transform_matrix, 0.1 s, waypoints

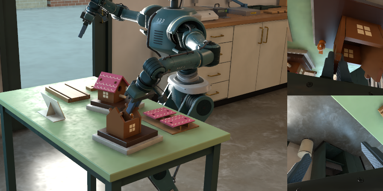R 428 -333 241, 40 -13 -91, 30 95 0, 110. L 421 570 117, 24 -45 -86, 89 46 0, 8. Base. Camera 880 2028 678, -31 -90 -31, -95 32 3
right matrix: -0.866 0.298 0.402 0.428 0.269 0.955 -0.128 -0.333 -0.422 -0.002 -0.906 0.241; gripper: 0.110
left matrix: -0.396 0.888 0.236 0.421 0.767 0.461 -0.447 0.570 -0.505 0.004 -0.863 0.117; gripper: 0.008
base: 0.000 0.000 0.000

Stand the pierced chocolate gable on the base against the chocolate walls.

right matrix: -0.866 0.298 0.402 0.427 0.269 0.955 -0.128 -0.332 -0.422 -0.003 -0.906 0.241
left matrix: -0.399 0.888 0.229 0.420 0.767 0.460 -0.446 0.570 -0.502 -0.003 -0.865 0.117; gripper: 0.020
